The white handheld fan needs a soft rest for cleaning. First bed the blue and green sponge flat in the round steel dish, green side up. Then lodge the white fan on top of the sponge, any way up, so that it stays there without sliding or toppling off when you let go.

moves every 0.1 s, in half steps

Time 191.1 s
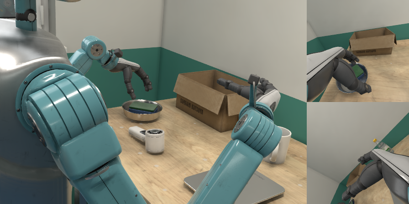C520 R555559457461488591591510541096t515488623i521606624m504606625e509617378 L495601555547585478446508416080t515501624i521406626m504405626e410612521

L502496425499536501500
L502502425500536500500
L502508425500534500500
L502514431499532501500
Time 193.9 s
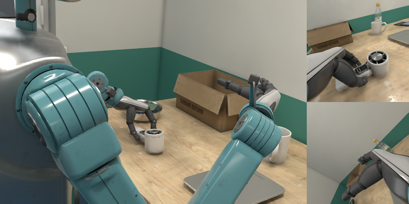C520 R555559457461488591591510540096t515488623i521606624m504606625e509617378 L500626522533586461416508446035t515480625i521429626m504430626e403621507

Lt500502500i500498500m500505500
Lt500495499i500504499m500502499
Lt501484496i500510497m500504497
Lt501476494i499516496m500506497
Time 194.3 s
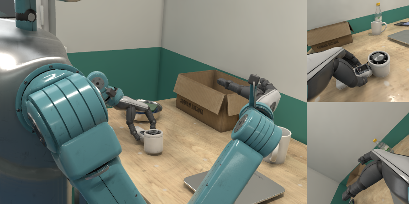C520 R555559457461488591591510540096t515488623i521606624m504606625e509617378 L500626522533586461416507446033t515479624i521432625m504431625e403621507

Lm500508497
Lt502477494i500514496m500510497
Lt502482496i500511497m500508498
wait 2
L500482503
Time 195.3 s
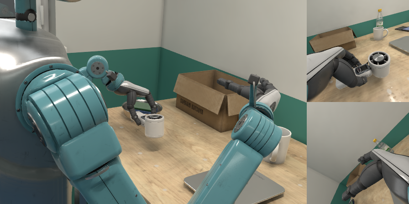C520 R555559457461488591591510540096t515488623i521606624m504606625e509617378 L500611526534586462417508444032t515479624i521432625m504432625e408618513

L496432560499476499500t502476494i500514496m500509497
L496458568499468499500t502473492i499516495m500510496
L495480572499464499500
L495494572499462499500
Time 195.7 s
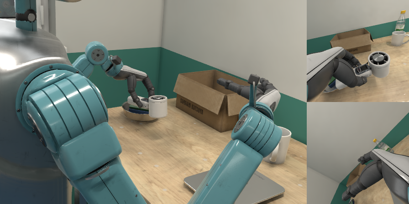C520 R555559457461488591591510540096t515488623i521606624m504606625e509617378 L499604541543585470433507426031t515478624i520433625m504432625e412615518

L496500571499462499500
L496502568499462499500
L496502568499462499500
L496502571499462499500
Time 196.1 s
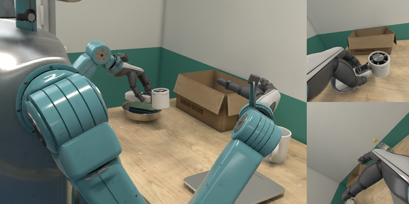C520 R555559457461488591591510540096t515488623i521606624m504606625e509617378 L498604556550584481456507410031t515478624i520433625m504432625e414614518

L495502572500462497500
L496508574500464497500
L498514572500470497500
L499518557500482500500
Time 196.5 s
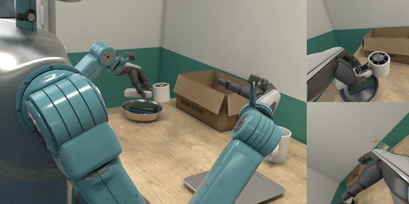C520 R555559457461488591591510540096t515488623i521606624m504606625e509617378 L498607572555583493478506403031t515478624i520433625m504432625e417613519

L498518537
L498510520
L497502506501498499500
hold
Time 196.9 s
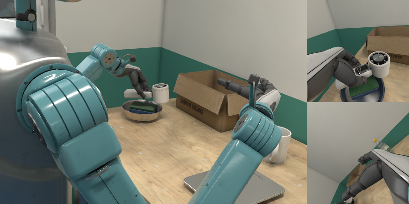C520 R555559457461488591591510540096t515488623i521606624m504606625e509617378 L497609576555583495480507402031t515478624i520433625m504432625e417613520

hold
L501514499497502497500
L503528500496502496500
L500532500
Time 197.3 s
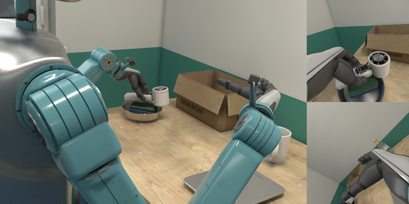C520 R555559457461488591591510540096t515488623i521606624m504606625e509617378 L498612576556582493480505402031t515478624i520433625m504432625e416614518

L500528500500500497500t501480495i500512497m500508498
L500516500t500493499i500504499m500503499
L500506500t500501500i500499500m500499500
Lt500501500i500499500m500499500
Lt500501500i500498500m500498500
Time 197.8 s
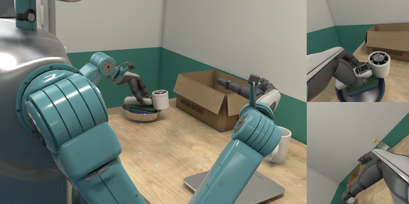C520 R555559457461488591591510540096t515488623i521606624m504606625e509617378 L498615575557582493480506402035t515481624i520431625m504430625e415615516

Lt500502500i500498500m500498500
Lt500505500i500493500m500494500
Lt500509500i500488500m500489500
Lt500510500i501487500m500487500
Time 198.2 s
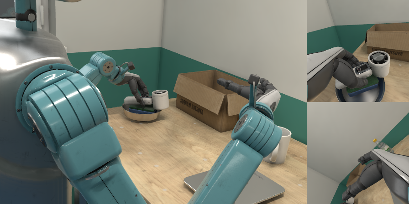C520 R555559457461488591591510540096t515488623i521606624m504606625e509617378 L498615575557582493480506402046t515485624i520424625m504424626e415615516

Lt500507500
Lt500503500
hold
hold
hold
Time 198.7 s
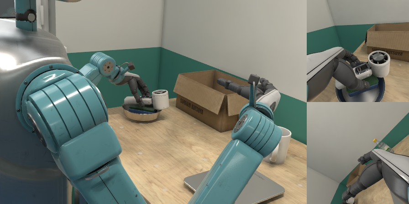C520 R555559457461488591591510540096t515488623i521606624m504606625e509617378 L498615575557582493480506402062t515492624i521415625m504415625e415615516

L497482500
L493464502
L489440503
L486424500
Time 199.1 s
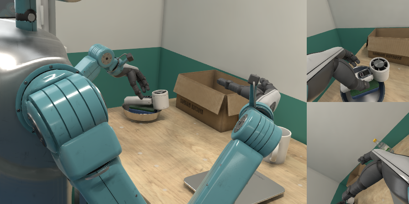C520 R555559457461488591591510541096t515488623i521606624m504606625e509617378 L496606576557582493480506402062t515492624i521415625m504415625e416613519

L479416491
L468418475
L458428455
L450438439
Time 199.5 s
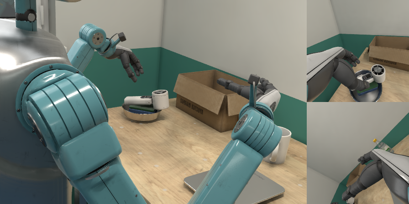C520 R555559457461488591591510541096t515488623i521606624m504606625e509617378 L489590569558582493480506402062t515492624i521415625m504415625e417610524

L449448432
L452456438e490494510
L463468452e484488517
L476480470e478484520
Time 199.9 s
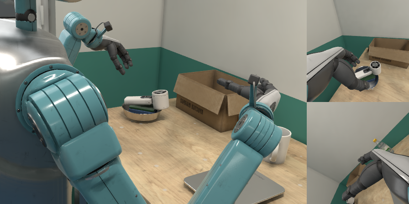C520 R555559457461488591591510541096t515488623i521606624m504606625e509617378 L480581557558582494480506402062t515492624i521415625m504415625e415608526

L490490485e485488516
L497498494497502500500
hold
L500500500
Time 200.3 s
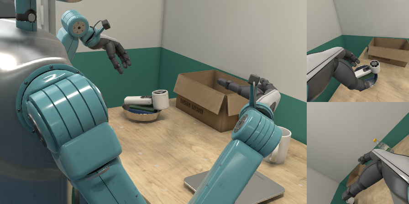C520 R555559457461488591591510540096t515488623i521606624m504606625e509617378 L479580556557582492479505402062t515492624i521415625m504415625e413607528

hold
hold
hold
hold
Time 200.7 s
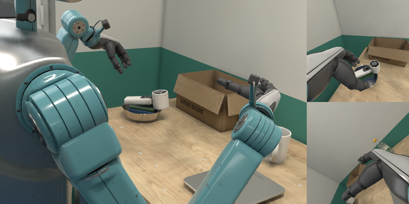C520 R555559457461488591591510540096t515488623i521606624m504606625e509617378 L479580556557582492479505402062t515492624i521415625m504415625e413607528

hold
hold
hold
hold
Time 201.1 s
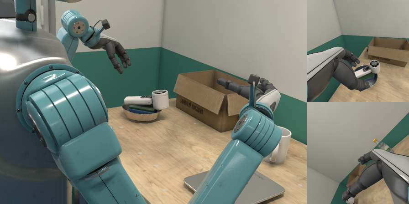C520 R555559457461488591591510540096t515488623i521606624m504606625e509617378 L479580556557582492479505402062t515492624i521415625m504415625e413607528

done
